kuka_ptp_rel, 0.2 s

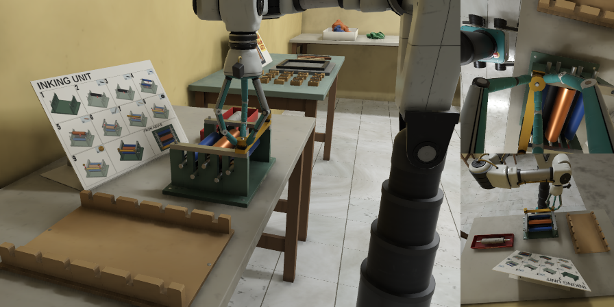R joints 87 27 -90 114 -95 90 -71, 376 4 154, 0 0 -100, 92 -39 0, 22, tips 0 -18 198, 15 9 199, -13 10 199. Torso joints 370. Camera 179 836 457, 24 -90 -37, -97 -26 0

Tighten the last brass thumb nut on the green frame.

PTP_REL {A1 -0.86, A2 0.10, A3 0.93, A4 -0.06, A5 -0.36, A6 0.66, A7 23.45}
GRIP(27.5)
